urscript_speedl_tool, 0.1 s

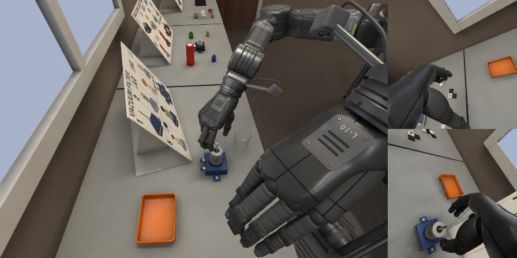R 55 461 376, 0 100 0, -71 0 -70, 55, tips 15 12 124, 24 82 125, 7 82 125, -10 40 66, -21 39 59. L 95 257 112, 0 100 0, 91 0 42, 96, tips 15 12 123, 21 -106 124, 4 -106 125, -13 -107 122, -28 -104 102. Camera 1457, -2 74 67, 100 3 0

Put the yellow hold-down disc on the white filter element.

speedl(in_tool([-0.117, -0.095, 0.002, 0.00, 0.00, 0.00]), a=5) # right
rq_move(126) # right
set_thumb([-0.001, 0.057, 0.000]) # right
set_index([0.000, -0.052, 0.000]) # right
set_middle([0.001, -0.048, 0.001]) # right
set_ring([0.000, 0.000, 0.000]) # right
set_little([0.000, 0.000, 0.000]) # right
speedl(in_tool([0.000, 0.000, 0.000, 0.00, 0.00, 0.00]), a=5) # left
rq_move(0) # left
set_thumb([0.000, 0.000, 0.000]) # left
set_index([0.000, 0.000, 0.000]) # left
set_middle([0.000, 0.000, 0.000]) # left
set_ring([0.000, 0.000, 0.000]) # left
set_little([0.000, 0.000, 0.000]) # left
